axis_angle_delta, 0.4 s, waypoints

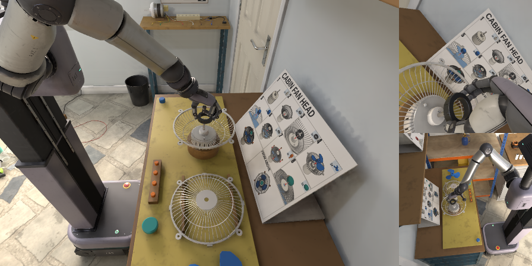R 536 -102 170, 0 0 -100, 100 -1 0, 43, tips 13 12 105, 21 67 105, 5 68 105, -8 36 47. Base. Camera 484 -657 630, 4 72 -69, 100 -5 1

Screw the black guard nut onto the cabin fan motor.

position: -0.3 0.3 -1.7; rotation: 0.00 -0.02 1.00 6.4; gripper: 2.9; thumb: 0.1 1.5 -0.2; index: -0.2 -0.8 -0.1; middle: 0.0 -0.7 -0.1; ring: 0.0 -0.1 0.1
base: 0.0 0.0 0.0
